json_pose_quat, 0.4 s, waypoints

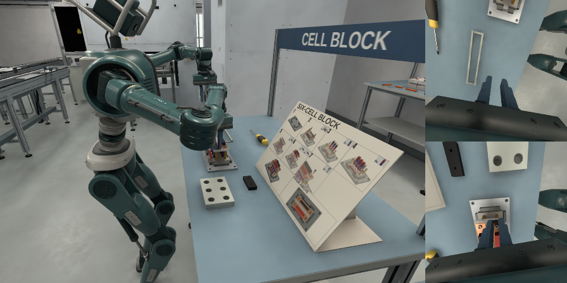R 369 -159 97, 0 0 -100, -99 -14 0, 12. L 375 160 202, 0 0 -100, -100 0 0, 20. Base. Camera 208 -950 484, 16 89 -42, 98 -18 -1
{"right": {"position": [0.369, -0.159, 0.097], "rotation": [0.001, 0.756, -0.655, 0.000], "gripper": 0.012}, "left": {"position": [0.375, 0.160, 0.202], "rotation": [0.000, 0.707, -0.707, 0.000], "gripper": 0.020}, "base": [0.000, 0.000, 0.000]}

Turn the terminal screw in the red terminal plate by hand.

{"right": {"position": [0.371, -0.158, 0.097], "rotation": [0.001, 0.961, -0.277, 0.001]}, "left": {"position": [0.374, 0.160, 0.201], "rotation": [0.000, 0.704, -0.710, 0.000]}}
